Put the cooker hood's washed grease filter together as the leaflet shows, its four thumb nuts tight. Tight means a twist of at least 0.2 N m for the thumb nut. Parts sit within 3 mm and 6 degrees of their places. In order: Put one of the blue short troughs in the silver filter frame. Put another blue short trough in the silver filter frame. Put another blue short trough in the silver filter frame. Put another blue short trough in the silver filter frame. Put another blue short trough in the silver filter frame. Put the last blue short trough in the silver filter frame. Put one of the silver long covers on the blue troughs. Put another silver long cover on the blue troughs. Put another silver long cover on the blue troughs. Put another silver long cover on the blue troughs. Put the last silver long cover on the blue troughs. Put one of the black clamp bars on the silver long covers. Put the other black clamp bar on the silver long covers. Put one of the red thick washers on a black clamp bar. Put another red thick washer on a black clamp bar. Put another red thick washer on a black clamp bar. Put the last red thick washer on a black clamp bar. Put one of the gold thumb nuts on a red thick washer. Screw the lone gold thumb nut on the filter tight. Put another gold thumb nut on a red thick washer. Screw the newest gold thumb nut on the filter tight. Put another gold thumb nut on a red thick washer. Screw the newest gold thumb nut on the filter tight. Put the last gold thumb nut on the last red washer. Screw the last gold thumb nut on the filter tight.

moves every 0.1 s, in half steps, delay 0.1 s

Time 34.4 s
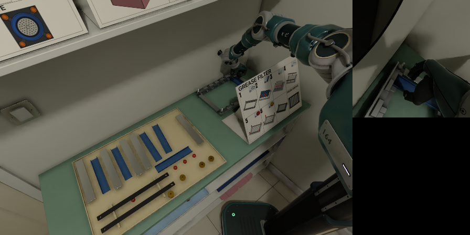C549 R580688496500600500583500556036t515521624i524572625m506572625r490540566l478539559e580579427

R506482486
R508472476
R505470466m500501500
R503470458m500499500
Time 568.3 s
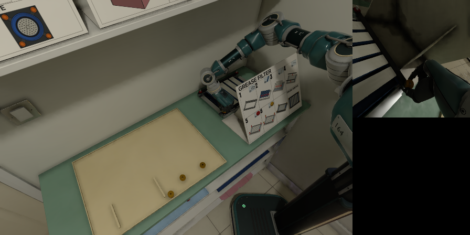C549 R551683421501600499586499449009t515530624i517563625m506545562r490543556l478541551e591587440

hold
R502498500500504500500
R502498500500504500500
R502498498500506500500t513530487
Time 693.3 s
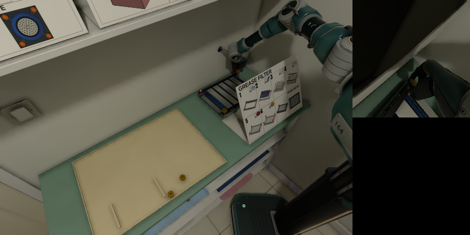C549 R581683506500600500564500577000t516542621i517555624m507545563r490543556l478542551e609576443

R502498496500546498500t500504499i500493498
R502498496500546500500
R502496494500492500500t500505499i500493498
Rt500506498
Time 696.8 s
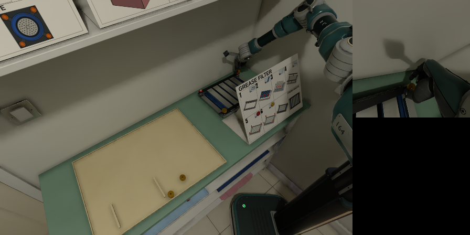C549 R582682507500600501508499600014t516526625i515568626m507543574r490540566l479539559e624575442

R502498498500466500500
R504498498
Rt498501500
hold
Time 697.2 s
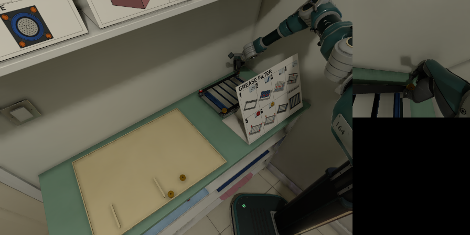C549 R582682507500600501488499599015t517526625i515568626m507543574r490540566l479539559e628574441

Rt497501499
hold
Rt496501499
hold
R504498498t496502500
hold
Rt498500500i501495500
Rt499500500i501493500
hold
R502498496i500493500
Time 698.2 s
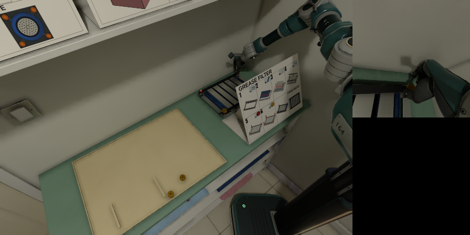C549 R582682507500600501488499599013t516525625i516564626m507543574r490540566l479539559e628574441

Rt498500500i500494500
Ri500493500
Ri501493500
Rt499505499i501496498
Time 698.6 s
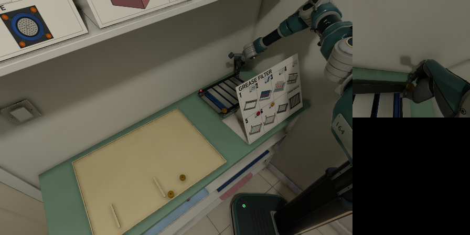C549 R583682507500600501488499599010t517525625i516557626m507543574r490540566l479539559e628574441

Rt499509498i501494497m500500498r500500498l500500499
Rt499508498m500500497r500500497l500500497
Rm500500497
Rt499508498i501495498m500500497r500500497l501500497
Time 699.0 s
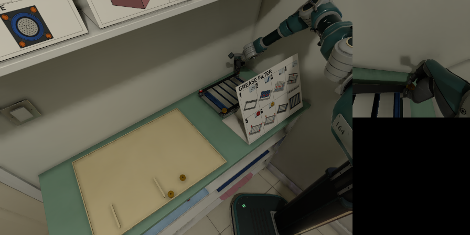C549 R582682507500600501488499599006t517527624i517552625m507543573r490540564l479539558e628574441

R500498498t499509498i501494498m500500497r500500497l501501498
Rt499510498i501493498m500500497l501501498
Rt499512497i501492497m500500497r500500497l500500498
Rt500512497i502492496m500500497l500500498
R502498498m500500497r500501497l500500498
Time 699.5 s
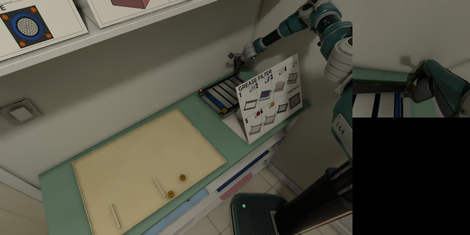C549 R582682506500600501488499599003t517528624i517550624m507543568r490540560l479540554e628574441

Rt500513497i502491497m500500497l500501498
R502496496m500500497
Rm500501498r499501498l500501499
Rt499511497i500492497l500501499
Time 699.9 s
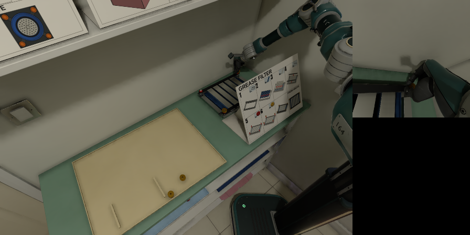C549 R582682506500600501488499599000t517532624i519548624m507544564r491541557l479540552e628574441

Rt499511497i500492497m500501499r499501499
R502498498r500502499
Rt499511497i501491496l500501500
hold
Rt499511497
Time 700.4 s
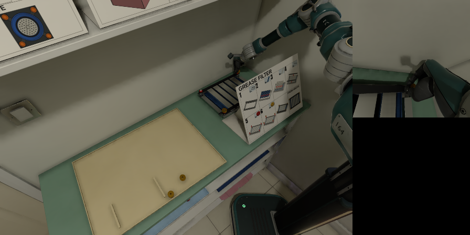C549 R581682506500600501488499599000t517534624i517547624m507545563r490543556l478542551e627574441

hold
hold
R502498496
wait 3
Rt499509497
Rt498504498i500499499m500500502r500499502l500499501
Rt498493500i499514502m500499506r500499503l501499503
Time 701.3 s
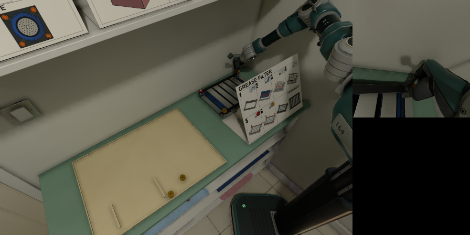C549 R581682506500600501488499599000t517536623i517546624m507545563r490543556l478542551e627574441

Rt498485501i498523502m500497509r500497508l501497506
Rt498484501i498526501m500499508r500498505l501498507
Rt498488501m500499504r500499503
Rt499495500m499500502r500500502l500500502
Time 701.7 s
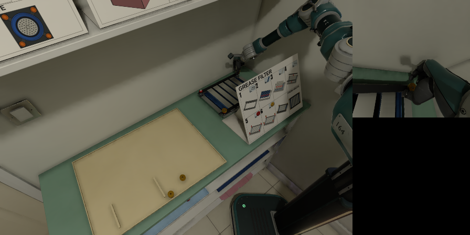C549 R582682506500600501488499599020t515522624i515570625m507543572r490541563l479539558e627574441

Rt500499500i500502500m499501502l500500501
Rr500500502l500500501
Rm500501501r500500502
R500498498
hold
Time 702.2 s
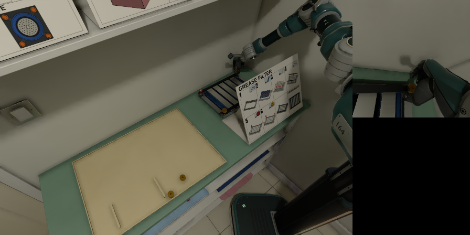C549 R582682506500600501488499599025t515519624i515575625m506543574r490540565l479539559e627574441

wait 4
R498498496
hold
hold
hold
